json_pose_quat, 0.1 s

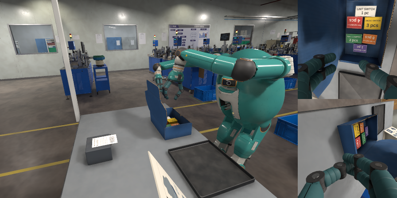R 503 -268 966, 16 73 -66, 14 65 75, 0, tips 0 2 141, 12 0 144, -12 0 144. L 555 49 1024, 25 0 -97, -97 0 -25, 40, tips 0 29 146, 12 -28 146, -12 -28 147. Base. Camera 903 810 1304, -26 -91 -33, -96 29 -3
{"right": {"position": [0.503, -0.268, 0.966], "rotation": [0.043, 0.095, 0.907, 0.407], "gripper": 0.000, "thumb": [0.000, 0.002, 0.141], "index": [0.012, 0.000, 0.144], "middle": [-0.012, 0.000, 0.144]}, "left": {"position": [0.555, 0.049, 1.024], "rotation": [0.089, -0.703, 0.700, -0.087], "gripper": 0.040, "thumb": [0.000, 0.029, 0.146], "index": [0.012, -0.028, 0.146], "middle": [-0.012, -0.028, 0.147]}, "base": [0.000, 0.000, 0.000]}

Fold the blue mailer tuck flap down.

{"right": {"position": [0.503, -0.268, 0.967], "thumb": [0.000, 0.016, 0.132], "index": [0.012, -0.013, 0.137], "middle": [-0.012, -0.014, 0.136]}, "left": {"position": [0.558, 0.046, 1.047], "rotation": [0.097, -0.702, 0.699, -0.095], "thumb": [0.000, 0.030, 0.145], "index": [0.012, -0.028, 0.147]}}
